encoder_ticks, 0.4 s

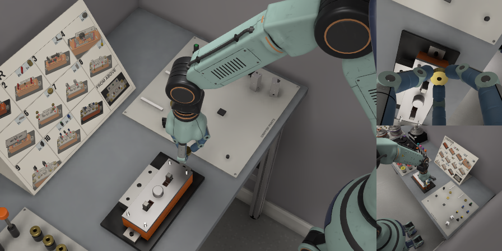R joints -19 21 110 -4 43 -150, 426 144 114, 1 0 -100, -99 14 -1, 20, tips 0 -17 146, 15 9 146, -16 9 146. Torso joints 287. Base. Camera 47 704 1153, 32 -49 -81, -83 -56 0
1837,2282,3296,2004,2534,336,20,0,-17,146,15,9,146,-16,9,146,287,0,0,2048

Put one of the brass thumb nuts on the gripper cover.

1796,2297,3323,1997,2495,166,5,0,-9,142,5,1,141,-6,4,141,287,0,0,2048
